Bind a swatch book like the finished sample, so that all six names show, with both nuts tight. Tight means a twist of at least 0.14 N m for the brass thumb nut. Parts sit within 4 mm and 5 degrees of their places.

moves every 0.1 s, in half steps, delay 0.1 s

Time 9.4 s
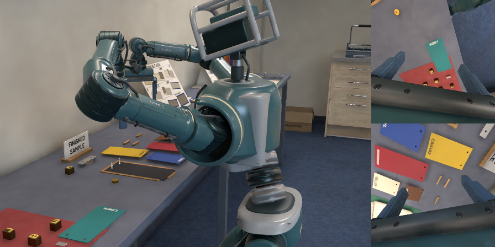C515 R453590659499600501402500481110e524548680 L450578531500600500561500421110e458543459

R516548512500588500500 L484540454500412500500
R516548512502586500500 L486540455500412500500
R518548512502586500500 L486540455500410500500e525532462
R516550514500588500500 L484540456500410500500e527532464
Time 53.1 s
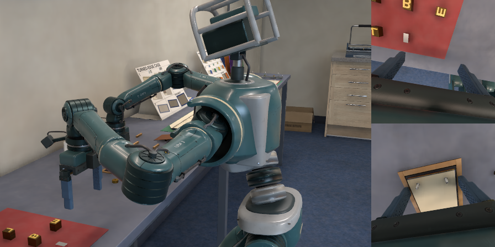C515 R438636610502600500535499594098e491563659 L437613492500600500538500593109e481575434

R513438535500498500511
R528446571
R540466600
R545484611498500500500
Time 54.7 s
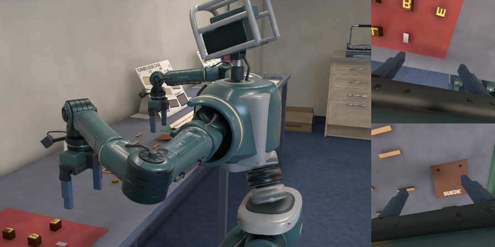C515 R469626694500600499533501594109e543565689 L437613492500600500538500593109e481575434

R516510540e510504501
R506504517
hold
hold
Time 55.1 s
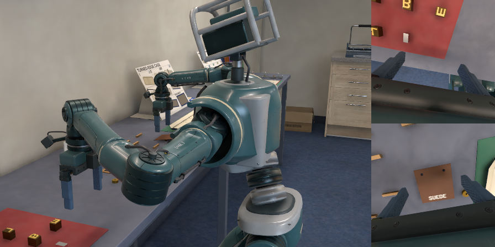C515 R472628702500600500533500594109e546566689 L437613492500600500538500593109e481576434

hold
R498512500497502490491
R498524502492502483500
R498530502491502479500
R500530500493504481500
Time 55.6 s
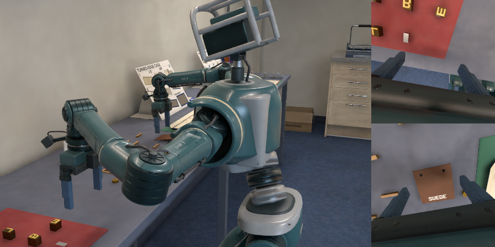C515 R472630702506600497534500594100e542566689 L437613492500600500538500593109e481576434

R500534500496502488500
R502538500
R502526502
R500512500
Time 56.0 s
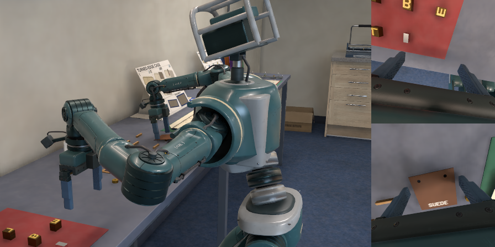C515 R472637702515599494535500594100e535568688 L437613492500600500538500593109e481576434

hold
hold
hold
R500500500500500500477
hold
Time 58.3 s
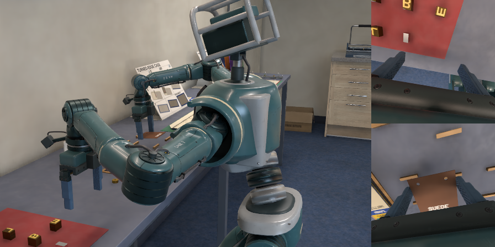C515 R457624657508600497535500594089e525560683 L437613492500600500538500593109e481575434

R464500394501500506500
R464500394503500506500
R462504394503500506500e433486454
R464510396501500506500e435488450
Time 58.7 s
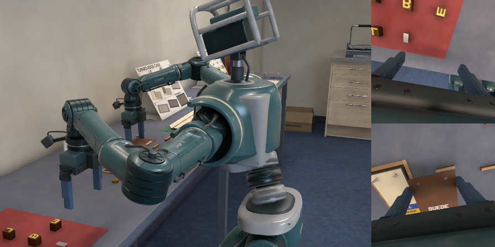C515 R450624633504600499535499594089e512558676 L437613492500600500538500593109e481575434

R467516404501500506500
R470522415501500506500
R477522432
R484520456
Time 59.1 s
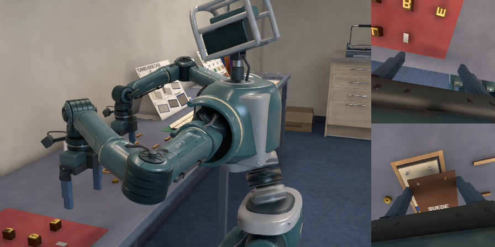C515 R443628613500600500535500593089e498557665 L437613492500600500538500593109e481575434

R491512479
R497504492
hold
hold
R498502502
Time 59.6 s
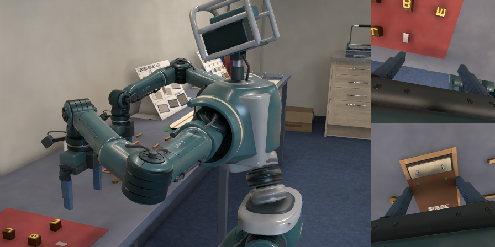C515 R442630609500600500536500593089e494558661 L437613492500600500538500593109e481575434

R494504503
R490504503
R490504503
R490504503500500502500
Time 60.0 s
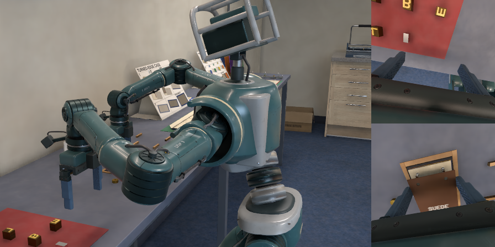C515 R440631609500600500535500593089e493559661 L437613492500600500538500593109e481575434

R490504503
R490504503
R492506503
R496510501
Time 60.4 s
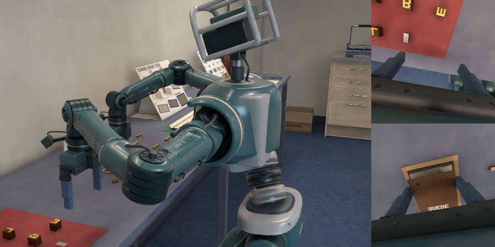C515 R438632610499600500536501593089e493560660 L437613492500600500538500593109e481575434

R498512500
R500512500
R500512500
R500512500
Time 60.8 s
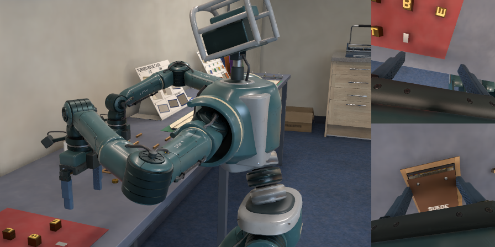C515 R438634610499600500535501593089e492561660 L437613492500600500538500593109e481575434

R500512500
R500510500
R500510500
hold
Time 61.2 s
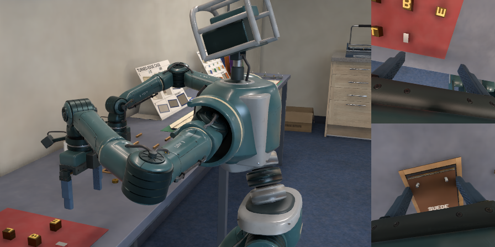C515 R438636610499600500535501593089e492562660 L437613492500600500538500593109e481575434

R500500500
hold
hold
hold
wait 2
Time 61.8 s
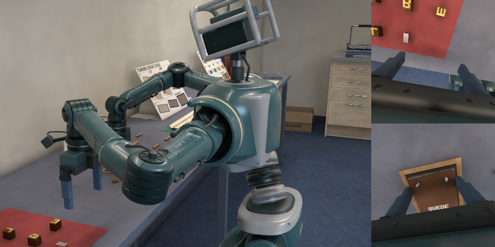C515 R438636610499600500535501594089e492562660 L437613492500600500538500593109e481575434

R500500500500500500514
R500500502500500500509
hold
R500500500
R498490500
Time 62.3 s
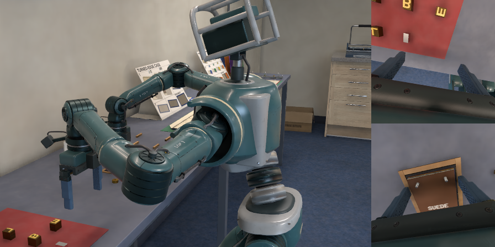C515 R438636610499600500535501594098e492562660 L437613492500600500538500593109e481575434

R494460501
R477438509500500500511
R441444524
R408468537500498498500
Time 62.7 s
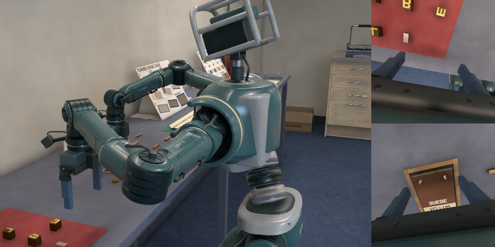C515 R436629611499600500536501593103e492559659 L437613492500600500538500593109e481575434

R396492540
R404508539
R423514530500498500500
R446514521
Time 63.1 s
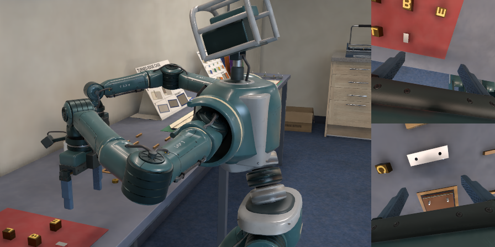C515 R415625619500600499535500594109e484563648 L437613492500600500538500593109e481575434

R473508510
R492504503
hold
hold
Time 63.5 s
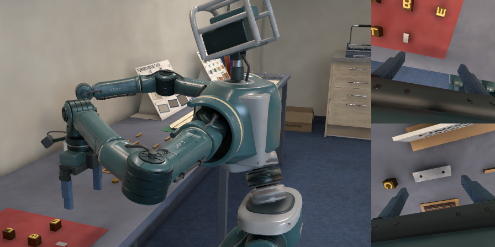C515 R408627622500600499534501594109e480567641 L437613492500600500538500593109e481575434

R490524503502502500491
R485544506502504502500
R488552504500504502500
R494542503
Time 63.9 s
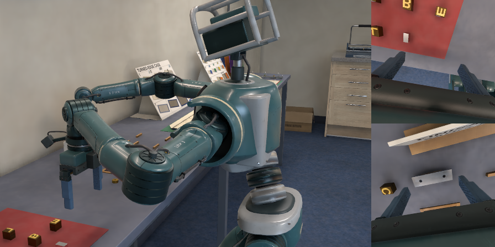C515 R406632622500600500535500594100e479570639 L437613492500600500538500593109e481575434

R498526500
R500512500
R500504500
hold
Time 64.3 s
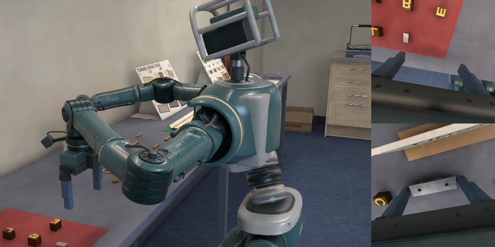C515 R406638622499600500536500593100e479573639 L437613492500600500538500593109e481575434

hold
R500500500500500500477
hold
hold
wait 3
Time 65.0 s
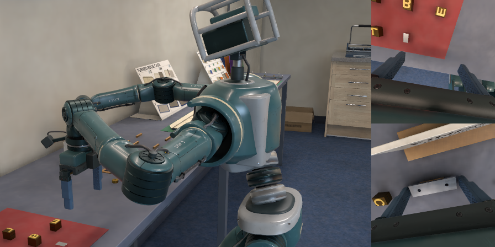C515 R406638622499600500536500593096e479573639 L437613492500600500538500593109e481575434

hold
hold
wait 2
R502470500
R508442497
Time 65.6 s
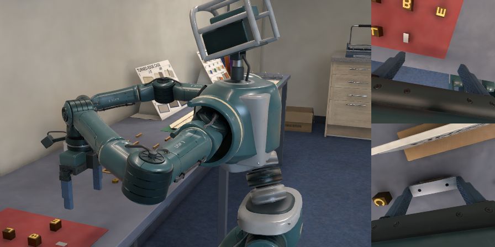C515 R406638622499600500536500593089e479573639 L437613492500600500538500593109e481575434

R534432485
R565444473
R586468466500500498500
R598494461e542466559
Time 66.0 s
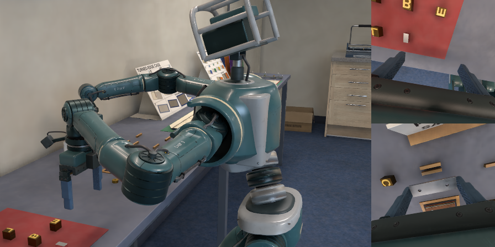C515 R413626620499600500536500593089e484564647 L437613492500600500538500593109e481575434

R594516461e537480548
R584524466e529490536
R565526475e519496524
R544522482
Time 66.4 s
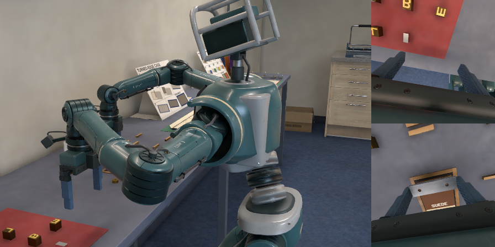C515 R433627612499600500536500593089e491559658 L437613492500600500538500593109e481575434

R525514489
hold
hold
hold
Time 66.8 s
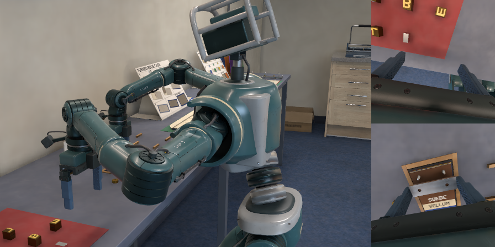C515 R439630610500600500536500593089e493559660 L437613492500600500538500593109e481575434

R498502500
R494504503
R491504505
R491504505
R490504503
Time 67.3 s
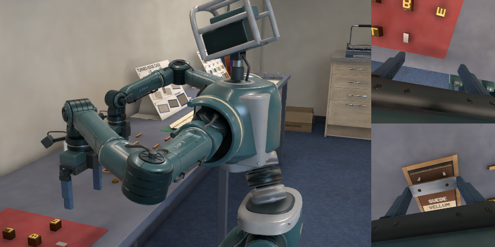C515 R438631610500600500536500593089e493559660 L437613492500600500538500593109e481575434

R490506503
R490506503
R490506503
R494508503
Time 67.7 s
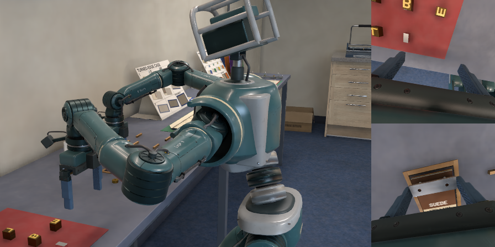C515 R436632611500600500536500593089e492560659 L437613492500600500538500593109e481575434

R498510500
R500510500
R500510500
R500512500
